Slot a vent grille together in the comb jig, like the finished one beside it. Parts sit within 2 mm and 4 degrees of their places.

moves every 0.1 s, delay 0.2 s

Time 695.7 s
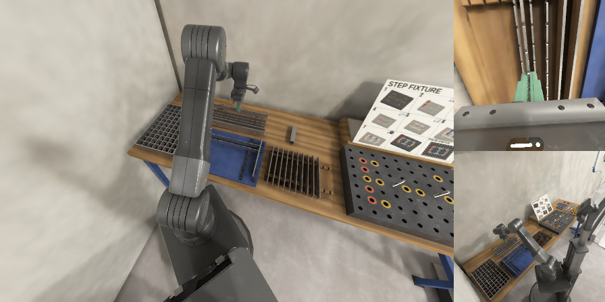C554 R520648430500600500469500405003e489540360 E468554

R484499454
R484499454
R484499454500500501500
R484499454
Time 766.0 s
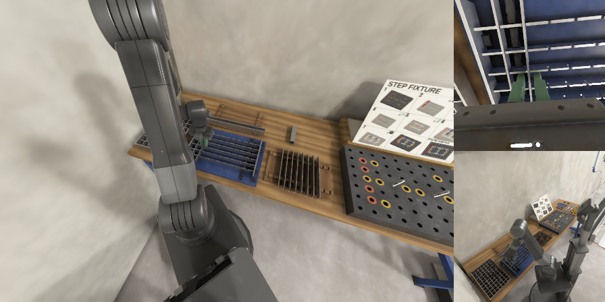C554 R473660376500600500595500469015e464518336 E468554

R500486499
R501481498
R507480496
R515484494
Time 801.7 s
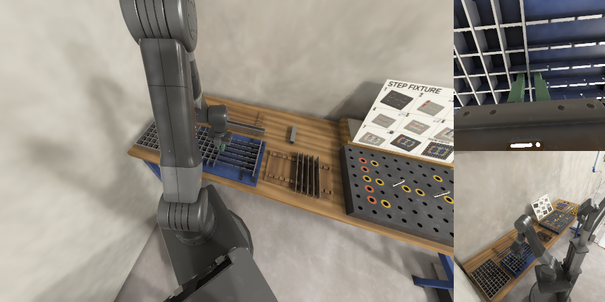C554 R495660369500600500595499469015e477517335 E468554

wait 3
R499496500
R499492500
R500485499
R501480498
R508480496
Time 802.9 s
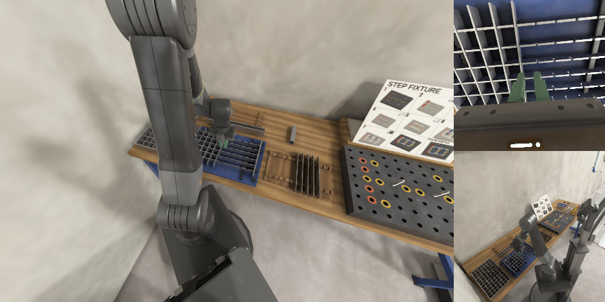C554 R500651367500600500595500469015e478513326 E468554

R544500484
R545500484
R545499484
R545499485
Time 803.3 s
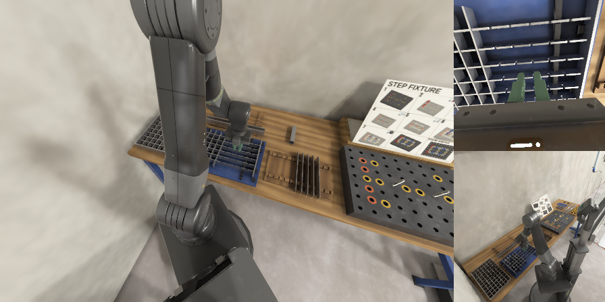C554 R519651361500600500595500469015e487513324 E468554

R545500485
R546500485
R546500484
R545501484
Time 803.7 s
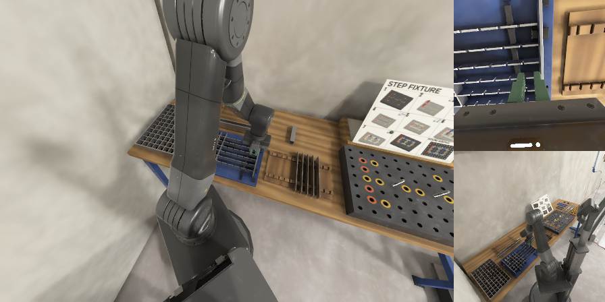C554 R536650356500600500595500469015e498514323 E468554

R545501485
R545500485
R545500485
R545500484
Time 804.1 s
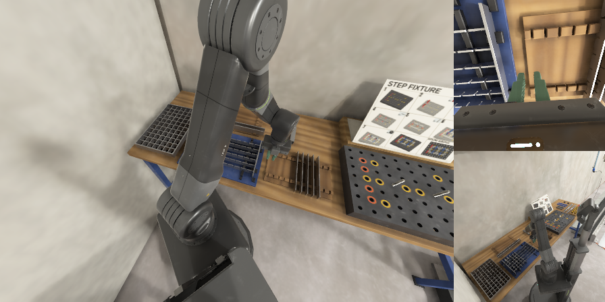C554 R558651349500600500595500469015e509517321 E468554

R544500485
R540500486
R534500488
R525503491
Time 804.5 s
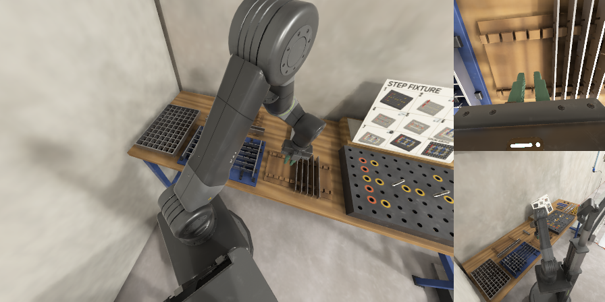C554 R577651342500600500595500469015e520521319 E468554

R517508494500500500500
R508512497
R502515499
R499514500
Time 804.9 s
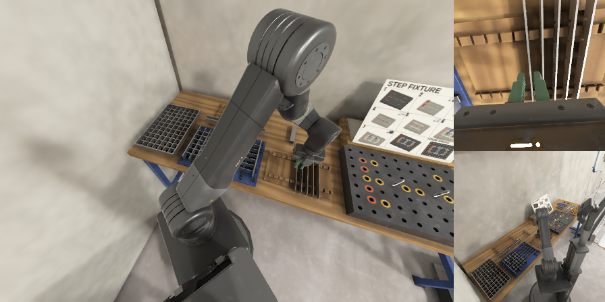C554 R587653339500600500595500469015e528525319 E468554

R499512500
R499509500
R498507500
hold
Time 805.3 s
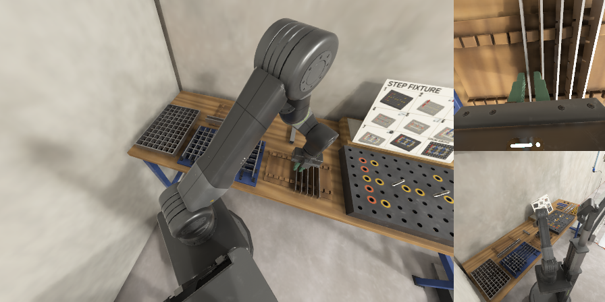C554 R588659339500600500595500469015e531529320 E468554

hold
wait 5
R498500500500500500494
hold
R499499500
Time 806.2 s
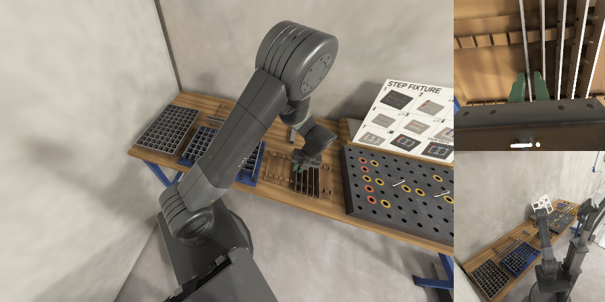C554 R587661339500600500595500469015e532530321 E468554

hold
hold
hold
R499500500500500500492
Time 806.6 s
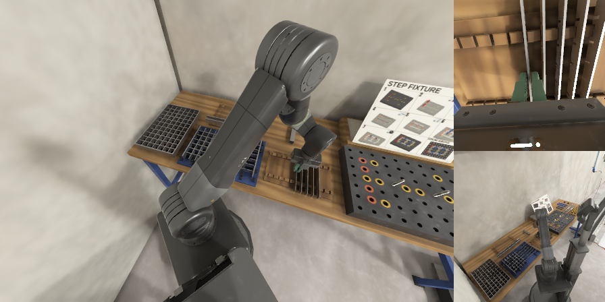C554 R587661339500600500595500469008e532530321 E468554

hold
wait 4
R499496500
R499492500
R499486500
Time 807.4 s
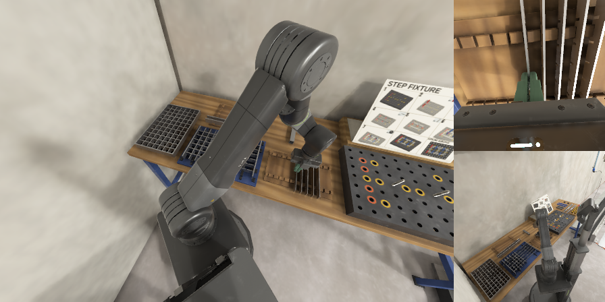C554 R587661339500600500595500469002e532530321 E468554

R499481501
R497478501
R494479502
R485485504
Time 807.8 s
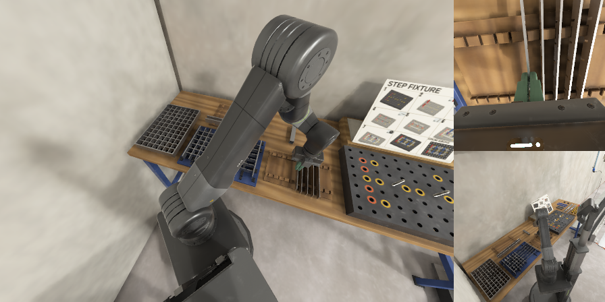C554 R587656339500600500595500469002e529527319 E468554

R474492508
R464496511
R459498513
R456499514
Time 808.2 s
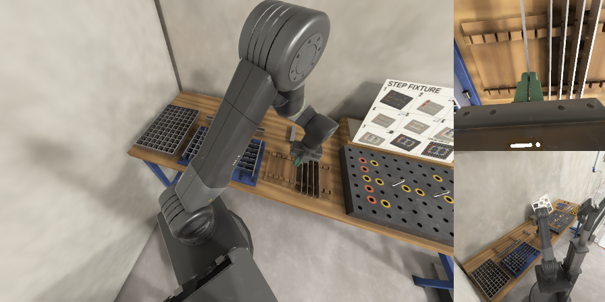C554 R581649341500600500595500469002e523522318 E468554

R456498514
R455498514
R455498515
R455499515
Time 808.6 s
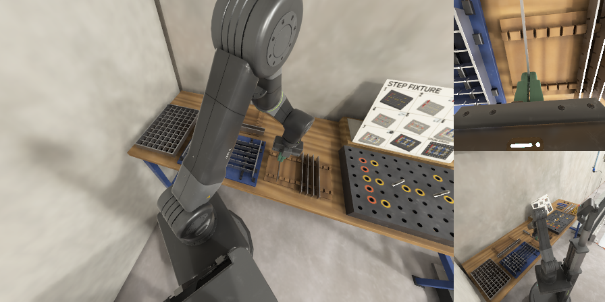C554 R563649347500600500595500469002e512518319 E468554

R455500514
R455499514
R455499515
R455499515
